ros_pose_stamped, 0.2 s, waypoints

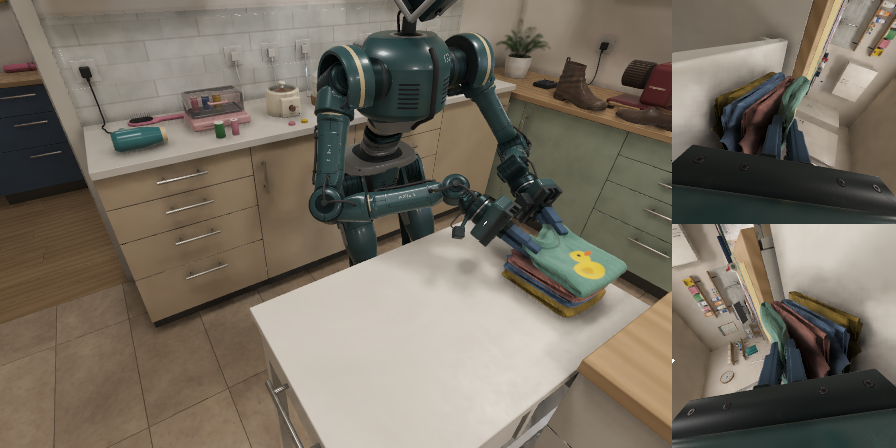R 566 -55 905, 91 26 -33, -34 -2 -94, 8. L 557 50 907, 91 -28 -30, 31 1 95, 8. Base. Camera 892 -726 1402, -71 41 -57, 50 86 0
right_pose: {position: {x: 0.5663, y: -0.0547, z: 0.9048}, orientation: {x: -0.633, y: 0.515, z: -0.332, w: 0.473}}
right_gripper: {position: 0.0080}
left_pose: {position: {x: 0.5573, y: 0.0502, z: 0.9069}, orientation: {x: 0.622, y: 0.511, z: 0.328, w: 0.494}}
left_gripper: {position: 0.0082}
base: {forward: 0.0000, left: 0.0000, turn_left: 0.000}

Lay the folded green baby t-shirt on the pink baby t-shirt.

right_pose: {position: {x: 0.5618, y: -0.0546, z: 0.9011}, orientation: {x: -0.626, y: 0.505, z: -0.345, w: 0.484}}
right_gripper: {position: 0.0051}
left_pose: {position: {x: 0.5537, y: 0.0504, z: 0.9030}, orientation: {x: 0.617, y: 0.499, z: 0.342, w: 0.503}}
left_gripper: {position: 0.0081}
base: {forward: -0.0001, left: -0.0002, turn_left: 0.000}
